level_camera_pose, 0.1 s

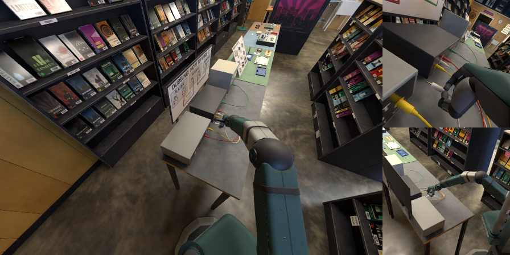R 208 706 582, -26 96 13, 41 -1 91, 0, tips 18 36 106, 19 51 108, 6 45 63. Base. Head 57 51. Camera 750, 0 78 62, 100 0 0
R552677396474596513541499591000t500500500i500500500m500500500 B500500500 E500500

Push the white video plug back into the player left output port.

R552676395473596512541500591000t501504498i501496498m500500501
